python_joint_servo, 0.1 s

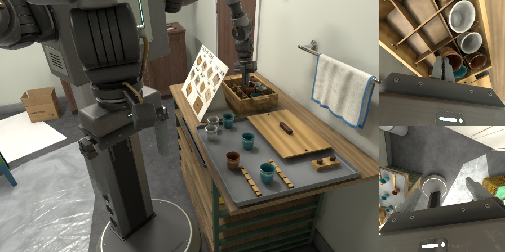R joints 113 34 -108 97 -83 18 151, 544 -275 431, 0 0 -100, 0 -100 0, 110. L joints 55 99 -135 86 -5 8 7, 91 727 104, 10 3 -99, 97 23 10, 4. Torso joints 881. Base. Camera 863 -448 718, -62 58 -53, 71 70 -7
right.servo_j([1.977, 0.592, -1.881, 1.691, -1.456, 0.323, 2.636])
right.gripper.move(0.110)
left.servo_j([0.967, 1.719, -2.355, 1.500, -0.086, 0.141, 0.114])
left.gripper.move(0.004)
torso.move(0.881)
base.move(0.000, 0.000, 0.000)

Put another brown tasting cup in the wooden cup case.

right.servo_j([1.976, 0.593, -1.881, 1.692, -1.455, 0.322, 2.636])
left.servo_j([0.953, 1.675, -2.406, 1.472, -0.017, 0.139, 0.154])
left.gripper.move(0.000)
